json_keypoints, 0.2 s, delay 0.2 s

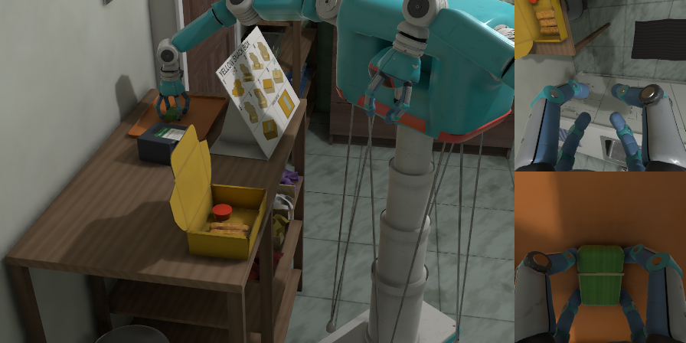R 295 -753 21, 0 -1 -100, 16 99 -1, 61, tips 0 -37 123, 38 0 123, 0 37 123, -37 0 123. L 399 200 392, 33 -12 -94, -93 15 -34, 38, tips 0 26 123, 26 0 123, 0 -25 123, -26 0 123. Base. Camera 1333 959 953, -54 -67 -51, -77 64 -2
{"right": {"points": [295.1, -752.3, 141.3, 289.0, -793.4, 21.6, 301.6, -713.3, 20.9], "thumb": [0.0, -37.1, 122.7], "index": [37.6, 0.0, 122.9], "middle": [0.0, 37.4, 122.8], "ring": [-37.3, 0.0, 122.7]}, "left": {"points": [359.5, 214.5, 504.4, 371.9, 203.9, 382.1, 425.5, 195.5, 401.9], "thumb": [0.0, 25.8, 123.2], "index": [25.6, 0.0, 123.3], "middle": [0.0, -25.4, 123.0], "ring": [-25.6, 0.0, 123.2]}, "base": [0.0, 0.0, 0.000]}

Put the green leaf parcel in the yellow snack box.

{"right": {"points": [307.7, -736.7, 205.8, 302.7, -770.4, 86.1, 313.1, -705.1, 85.5], "thumb": [0.0, -23.0, 118.8], "index": [16.5, 0.0, 116.9], "middle": [0.0, 16.1, 116.3], "ring": [-16.3, 0.0, 116.7]}, "left": {"points": [359.3, 214.6, 504.4, 371.7, 204.0, 382.1, 425.4, 195.6, 401.9], "thumb": [0.0, 25.1, 123.5], "index": [25.7, 0.0, 123.3], "middle": [0.0, -25.2, 123.1], "ring": [-25.7, 0.0, 123.1]}}
